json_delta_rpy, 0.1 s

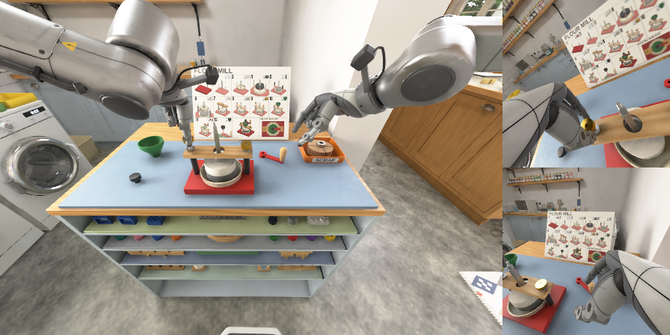R 519 -113 183, 0 58 -82, 100 -1 0, 28, tips 14 20 134, 17 81 135, 6 47 80, -11 44 71. L 534 175 162, 0 1 -100, -94 -35 0, 12, tips 15 -31 134, 17 -71 135, 7 -49 67, -11 -47 60. Camera 140 1 383, 77 1 -63, 2 -100 0

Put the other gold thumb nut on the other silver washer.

{"left": {"position": {"x": 0.2, "y": -0.1, "z": -1.9}, "grip": 0.00}}
